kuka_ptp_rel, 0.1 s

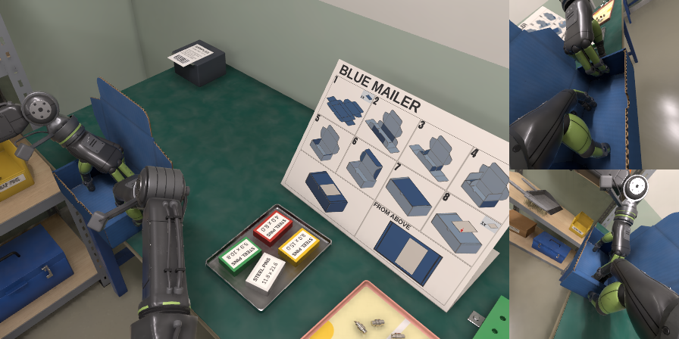R joints 38 33 -39 93 71 -66 -33, 500 -111 839, 5 11 -99, 41 91 12, 3, tips 15 42 121, 23 59 125, 6 61 124, -10 44 56, -22 41 51. L joints 51 10 -44 62 66 -71 -47, 560 9 816, 1 -1 -100, -23 97 -1, 74, tips 16 -1 124, 24 -89 125, 6 -89 125, -10 -40 64, -22 -40 58. Torso joints 412. Base. Camera 106 -575 1506, 65 32 -69, 44 -90 0

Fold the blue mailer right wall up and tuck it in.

R: PTP_REL {A1 -0.05, A2 0.06, A3 0.02, A4 0.19, A5 -0.05, A6 0.00, A7 0.10}
R: GRIP(0.1)
L: PTP_REL {A1 1.23, A2 0.73, A3 0.37, A4 2.93, A5 0.06, A6 -2.39, A7 2.63}
L: GRIP(69.5)
